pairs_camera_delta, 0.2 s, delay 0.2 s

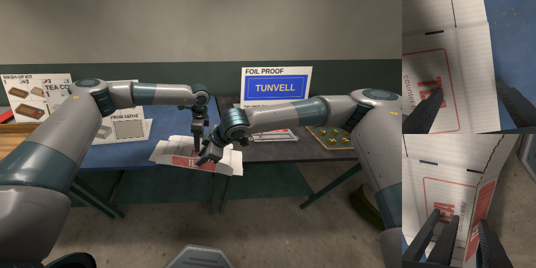R -6 107 577, -40 53 75, -19 75 -63, 34. L -8 44 687, 0 74 67, 19 -66 73, 91. Base. Head 6 43. Camera 515, 0 -73 -68

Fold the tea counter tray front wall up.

R: position x=-5 y=+20 z=-14 rotation rx=-6.1 ry=-0.7 rz=+0.7 grip=-8 | L: position x=+0 y=+2 z=+1 rotation rx=-1.1 ry=-0.3 rz=+0.4 grip=-1 | base forward=+0 left=+0 turn_left=+0.0
